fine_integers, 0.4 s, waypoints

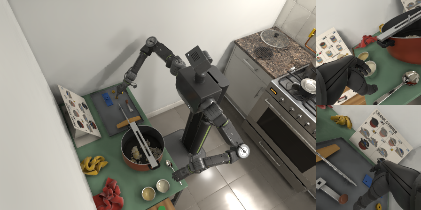R 436 -397 129, 0 0 -100, 100 1 0, 61, tips 13 -10 103, 13 89 104, 5 37 62, -9 34 56, -18 33 50. L 371 356 123, 0 -24 -97, -100 0 0, 35, tips 13 -15 105, 18 -63 105, 3 -63 105, -10 -64 102, -24 -66 92. Base. Camera 820 720 1620, -33 -49 -81, -88 48 6
43554,-39665,12909,-22124,-22258,-58,6085,1258,-1047,10325,1277,8937,10366,510,3660,6241,-855,3415,5591,-1821,3300,5004,37086,35572,12326,20880,-20944,2501,3520,1256,-1518,10469,1754,-6286,10525,332,-6309,10512,-1035,-6389,10185,-2361,-6556,9153,0,0,0

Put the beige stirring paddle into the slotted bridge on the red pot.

45283,-39637,9068,-22124,-22258,-60,4461,1260,99,10441,1277,7540,10497,510,3696,6275,-856,3415,5581,-1799,3310,5002,37074,35569,12333,20879,-20943,2501,3556,1252,-1506,10397,1801,-6249,10502,326,-6349,10538,-1029,-6344,10221,-2355,-6572,9152,14,-14,0
